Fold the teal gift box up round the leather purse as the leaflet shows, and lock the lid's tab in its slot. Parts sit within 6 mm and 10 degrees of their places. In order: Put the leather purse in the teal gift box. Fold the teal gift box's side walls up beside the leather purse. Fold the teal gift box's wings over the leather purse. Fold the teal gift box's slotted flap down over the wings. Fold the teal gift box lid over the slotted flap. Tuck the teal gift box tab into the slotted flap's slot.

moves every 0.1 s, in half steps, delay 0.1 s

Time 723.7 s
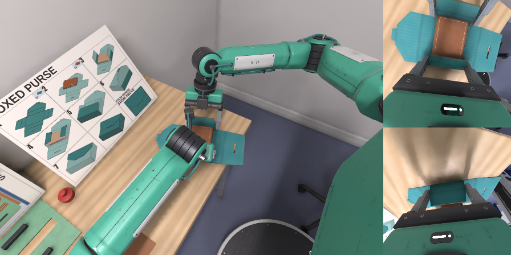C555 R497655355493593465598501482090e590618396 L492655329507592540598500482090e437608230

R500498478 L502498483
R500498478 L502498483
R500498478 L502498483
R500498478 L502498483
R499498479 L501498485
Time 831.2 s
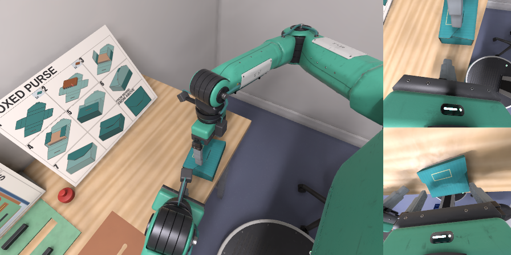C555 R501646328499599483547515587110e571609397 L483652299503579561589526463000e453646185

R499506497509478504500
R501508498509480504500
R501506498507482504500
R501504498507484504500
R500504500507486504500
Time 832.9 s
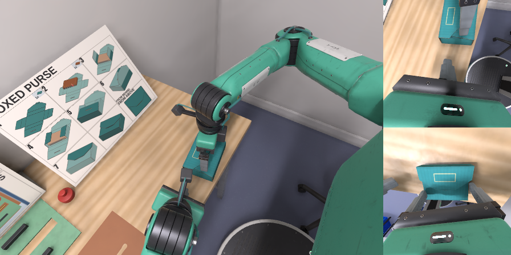C555 R501651328497600493523507597110e567609396 L483652299503579561590526463000e453646185

R500500496
R500500496
R500500496
R502500496
R502500496
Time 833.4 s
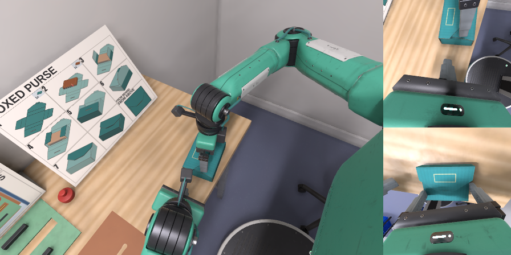C555 R500651327497600493523507597110e567610396 L483652299503579561590526463000e453646185

R500502496
hold
R501502498
hold
R501502498
R501502498
hold
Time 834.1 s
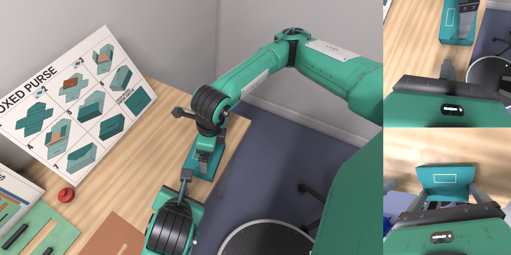C555 R500652327497600493523507597110e567610395 L483652299503579561589526463000e453646185

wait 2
R503502499
hold
R504502502
hold
R504502502
R503502504
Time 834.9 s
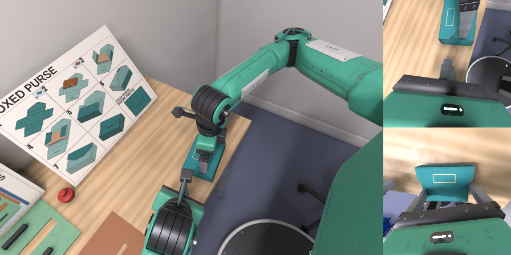C555 R500652327497600494522507597110e567610396 L483652299503579561590526463000e453646185

R503502504
R503502504
R505502503
R504502502
hold
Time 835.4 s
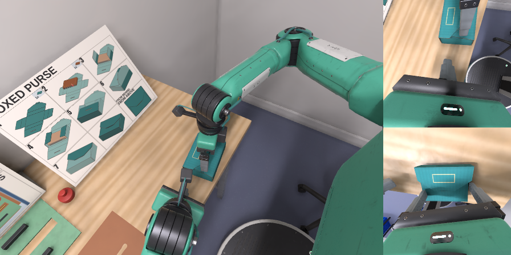C555 R501652328497600494522507597110e568610396 L483652299503579561590526463000e453646185

R502502501
hold
hold
hold
hold
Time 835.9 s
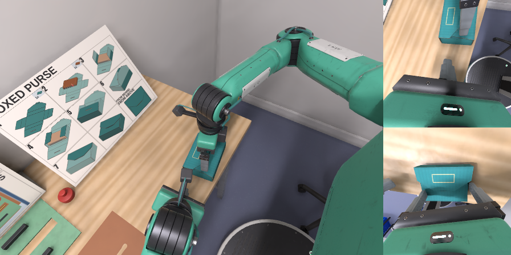C555 R501652329497600494522507597110e568610396 L483652299503579561590526463000e453646185

R503502499
R504502502
hold
hold
R502502501
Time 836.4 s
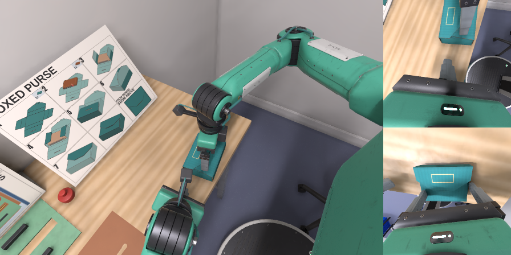C555 R501652329497600494522507597110e569610396 L483652299503579561590526463000e453646185

hold
R502502501
hold
hold
hold
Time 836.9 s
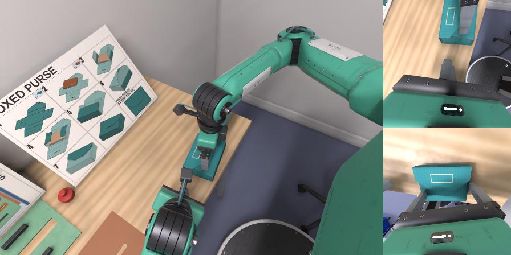C555 R501652329497600494523507597110e569609396 L483652299503579561589526463000e453646185

R501500498
hold
R503498499
R503494499
R501492498
R501492498
R501492498503502499500
R501490498503506499500
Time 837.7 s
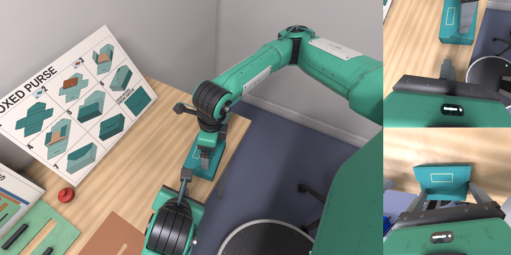C555 R501651329497600493523507597110e569609396 L483652299503579561590526463000e453646185

R500490496504508500500
R499490493505508498500
R497492492506510496500
R496492491505512498500
R496494491505512498500
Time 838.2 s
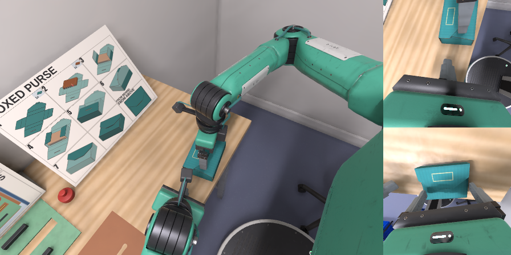C555 R501649329499600498530503595110e565608396 L483652299502579561589526463000e453646185

R496496489506512496500e472494493
R496500489506512496500e470488492
R496502489507512499500e474488494
R496502491505510498500e476486495
R499502493505510498500e479484496
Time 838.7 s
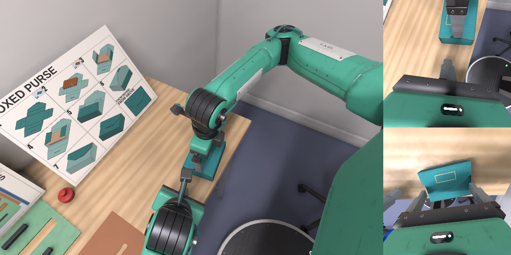C555 R499649326501600504541497591110e559606394 L483652299503579561590526463000e453646185

R500502496505508498500
R501504498503506499500
hold
hold
hold
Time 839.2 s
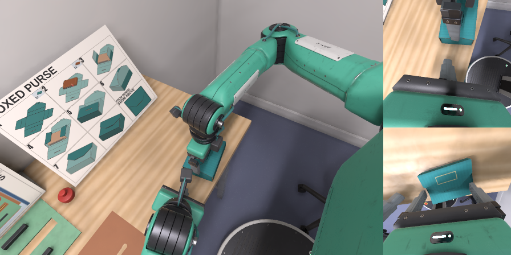C555 R499650325502600507547493588110e556605393 L483652299503579561590526463000e453646185

hold
R503500499
R504504500
R504504500
R503504499
R503504499
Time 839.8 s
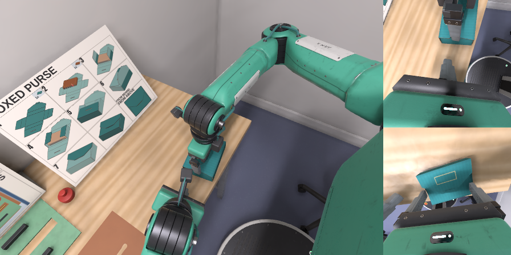C555 R499651326502600506546493588110e556605394 L483652299503579561590526463000e453646185

R501504498
R501504498
R501504498
R502502501
R500502500
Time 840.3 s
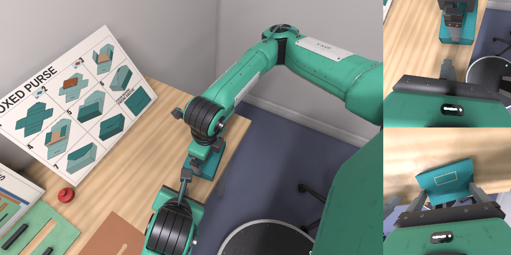C555 R499652326502600506546493588110e556606393 L483652299503579561589526463000e453646185

R501502498
R500502496
hold
R500502496
R500502496
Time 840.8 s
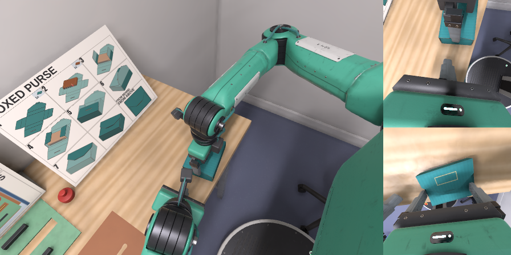C555 R499652325502600506546494588110e557606393 L483652299503579561590526463000e453646185

hold
hold
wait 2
R501500498 L500492496500500500508
R501498498 L499486493500500500512
R503496499 L497482492
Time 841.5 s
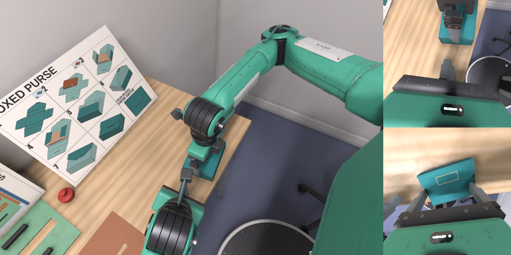C555 R499652325502600506546494588110e556606393 L483651299503579561590526463001e453646185

R502494501 L497480492502500501508
R503488499 L500478491
R503484499 L501478489500500500510
R501478498 L498476490
R501472498497500501500 L496474489500500500510
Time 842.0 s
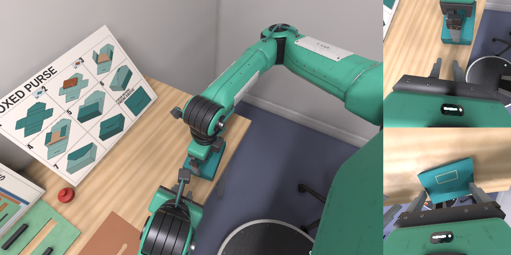C555 R499650325502600507546493588110e555605393 L482646296502579562589526464030e451644185

R502466501 L497472487
R504460506496500503500e508468511 L497472487500500500510
R506458510495500502500e515464514 L496472489
R509458513495500502500e523472516 L496472489500500500510
R511458519495500502500 L498472490
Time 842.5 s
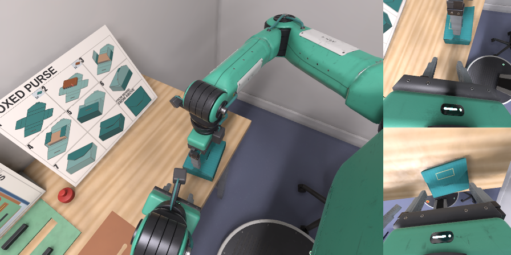C555 R500640326501600503547497588110e557598395 L481639294502579562590526464050e448640185

R513458524495500502500 L498472490500500500510
R516458530495500502500 L496472489
R518462536494500504500 L497474487500500500508
R519466538494500504500 L499476488
R522470542495500502500 L498476490500500500507
